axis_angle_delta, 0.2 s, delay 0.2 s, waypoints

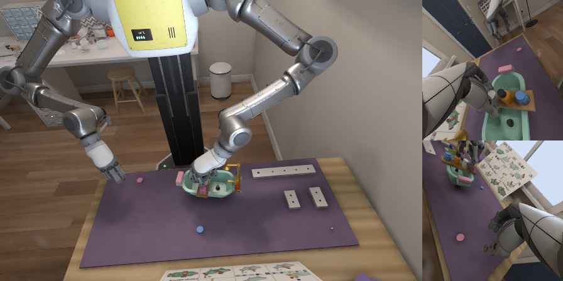R 446 -194 121, 0 0 -100, 82 57 0, 39, tips 14 23 134, 26 78 135, 7 79 135, -11 44 71. L 504 130 123, 2 -4 -100, -34 94 -4, 11, tips 16 -31 122, 18 -70 124, 7 -48 70, -11 -46 61. Base. Camera 947 163 780, -69 1 -72, 6 100 -5

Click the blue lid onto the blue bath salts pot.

right position: 0.0 0.0 0.0; rotation: 0.63 0.12 -0.77 0.7; gripper: 3.9; thumb: 0.0 0.0 0.0; middle: 0.0 0.0 0.0; ring: 0.0 0.0 -0.1
left position: 0.1 0.0 2.4; gripper: 2.1; thumb: -0.1 0.7 0.0; index: -0.1 -0.7 0.0; middle: 0.0 0.0 0.8; ring: 0.0 0.2 0.8
base: 0.0 0.0 0.0
